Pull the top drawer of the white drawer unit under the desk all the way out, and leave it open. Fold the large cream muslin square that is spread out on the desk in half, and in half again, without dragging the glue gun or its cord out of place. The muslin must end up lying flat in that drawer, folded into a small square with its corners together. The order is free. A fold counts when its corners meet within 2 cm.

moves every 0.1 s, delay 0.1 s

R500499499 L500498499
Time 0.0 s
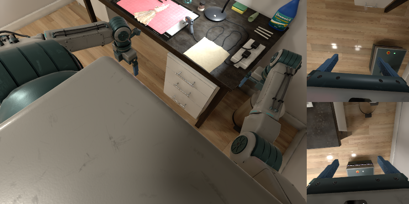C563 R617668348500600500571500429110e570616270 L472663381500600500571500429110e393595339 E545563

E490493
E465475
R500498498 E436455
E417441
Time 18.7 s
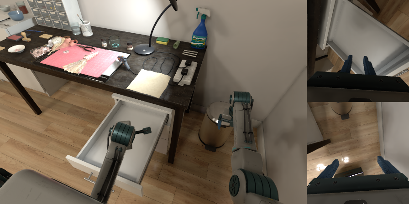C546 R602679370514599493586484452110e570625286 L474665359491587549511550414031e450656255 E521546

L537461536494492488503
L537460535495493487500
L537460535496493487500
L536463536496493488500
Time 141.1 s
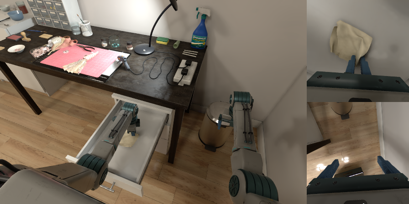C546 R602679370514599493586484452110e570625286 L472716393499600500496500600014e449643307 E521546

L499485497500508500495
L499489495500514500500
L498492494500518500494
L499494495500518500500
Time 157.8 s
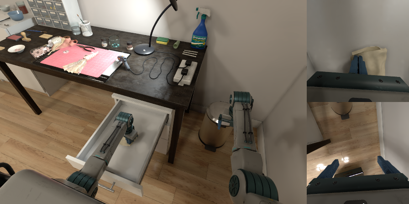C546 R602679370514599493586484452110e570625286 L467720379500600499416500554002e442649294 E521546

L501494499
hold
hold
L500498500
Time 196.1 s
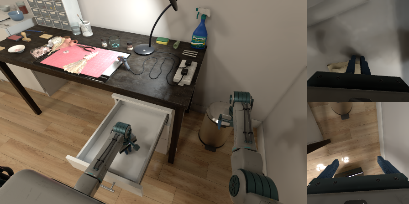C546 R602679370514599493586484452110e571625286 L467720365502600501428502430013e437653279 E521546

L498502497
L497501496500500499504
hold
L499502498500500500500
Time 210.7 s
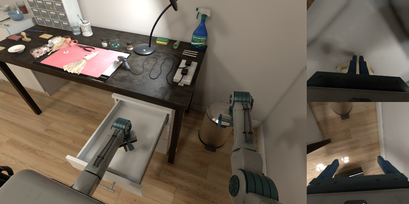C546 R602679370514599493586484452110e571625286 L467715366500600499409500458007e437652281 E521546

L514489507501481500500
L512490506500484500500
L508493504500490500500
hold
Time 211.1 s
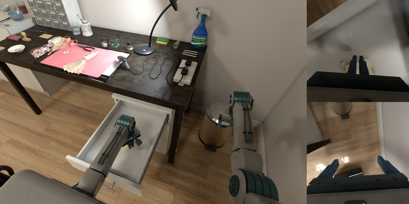C546 R602679370514599493586484452110e570625286 L472711369501600500421500439007e441652283 E521546

hold
hold
L495501498502498501503
L490503497503497502506
L485505496505495502500
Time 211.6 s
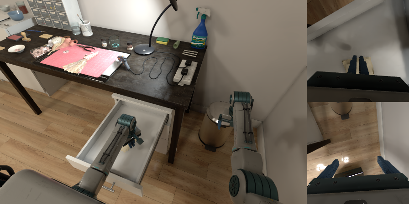C546 R602679370514599493586484452110e570625286 L472711369500600500422500437007e442652283 E521546

L482506496506494503509
L481507495506494503500
L482508495506495503500
L487508496505496502500
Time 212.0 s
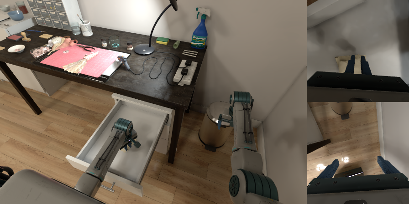C546 R602679370514599493586484452110e571625286 L467714368497600506426502432016e438653278 E521546

L493509497
L497509499
L499509499
L500507499
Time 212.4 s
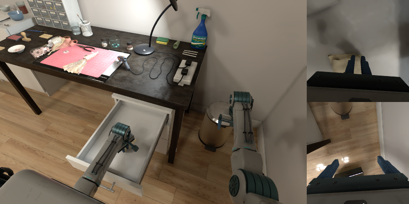C546 R602679370514599493586484452110e571625286 L463717367495599511429504429016e436653276 E521546

L501505499
L500503500
L500501500
hold
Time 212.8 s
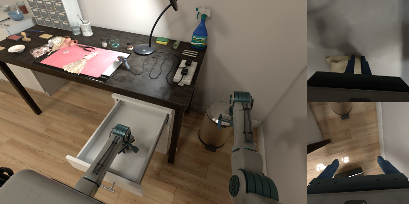C546 R602679370514599493586484452110e571625286 L463720367495599511429504429016e436653276 E521546

hold
hold
L500501499500500501500
L500502499499500501500
hold
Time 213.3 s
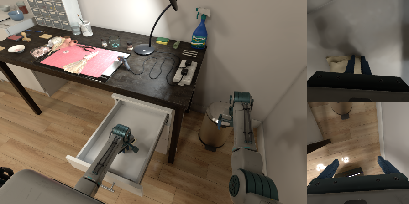C546 R602679370514599493586484452110e571625287 L463720367494599511429503429016e436653276 E521546

hold
hold
L500501500500500501493
hold
L501502500500500500500
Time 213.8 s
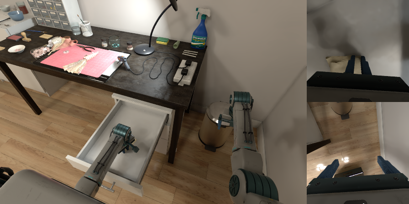C546 R602679370514599493586484452110e571625287 L463720367493599510429502429016e437653277 E521546

L502502500
L502502501501500499500
hold
hold
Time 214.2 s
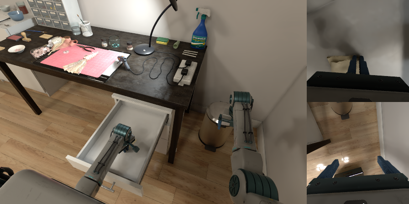C546 R602679370514599493586484452110e571625287 L463720367494599511429503429008e437653277 E521546

hold
L501502500500500500495
hold
hold
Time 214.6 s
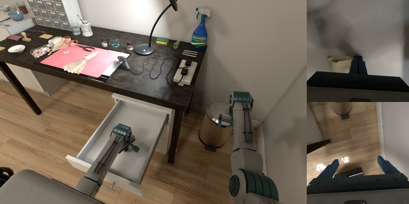C546 R602679370514599493586484452110e570625287 L463720368494599511429504429001e437653277 E521546

hold
hold
L501502500500500499500
L502502501
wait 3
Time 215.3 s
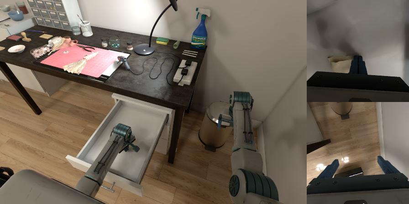C546 R602679370514599493586484452110e571625287 L464720368495599511429504429001e437653277 E521546

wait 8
L501500500
L501498500500500500505
L500497499
L499496498500500500508
L498497497
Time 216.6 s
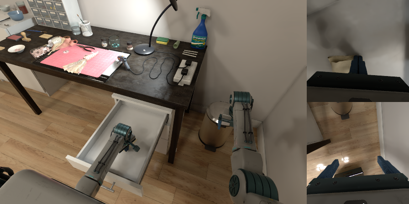C546 R602679370514599493586484452110e571625286 L464720368495599511429504429001e438653277 E521546

L498497497500500500505
L498496497500500501500
L499493498499500501500
L502489499498500500500
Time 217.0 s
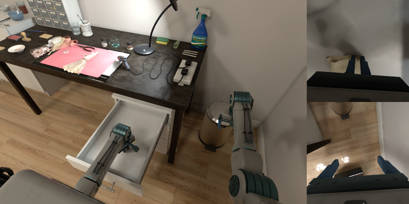C546 R602679370514599493586484452110e571625286 L463719367495599511429504429013e437653276 E521546

L507486501496501499500
L514485504495502498500
L520485506494503496500
L521486505494503496500
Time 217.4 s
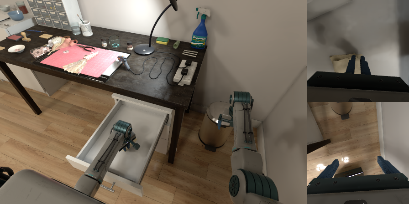C546 R602679370514599493586484452110e571625286 L465715368495600507429502430013e438653278 E521546

L519488505494503496500
L512492502
hold
L501498499
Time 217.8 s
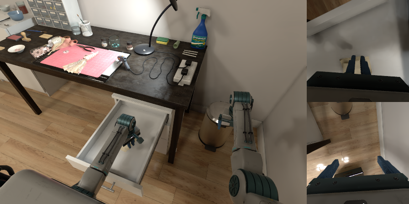C546 R602679370514599493586484452110e570625286 L472711370500600500426500432013e442652284 E521546

hold
hold
L501501501500497499507
L502503503499493499520
L502506505499488498500
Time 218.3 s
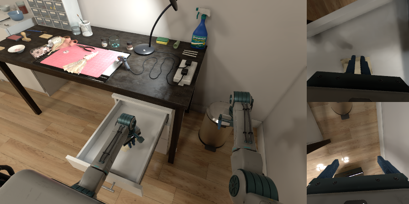C546 R602679370514599493586484452110e570625286 L472711370501600500428501431013e442652284 E521546

L503508506498485498530
L503510506499484498500
L503510505499486499500
L502509503499491499500
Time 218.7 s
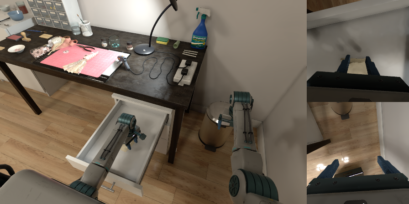C546 R602679370514599493586484452110e570625286 L473715372503600498441500419043e443651287 E521546

L501507502
L500505500
L500504499
L500502499
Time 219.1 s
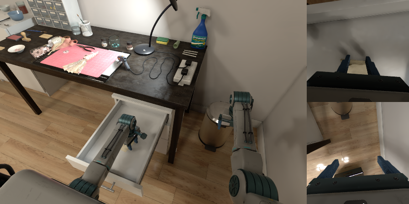C546 R602679370514599493586484452110e570625286 L474718373504600497446500416043e444651289 E521546

hold
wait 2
L499499500500501500500
L498500500500503500500
L498501500
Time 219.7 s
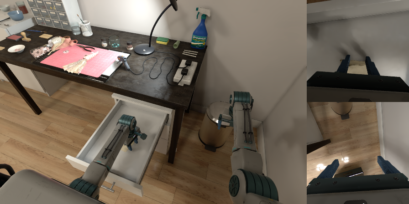C546 R602679370514599493586484452110e570625286 L474718373504600497445500416043e444651289 E521546

L499501500
L500501500
hold
hold
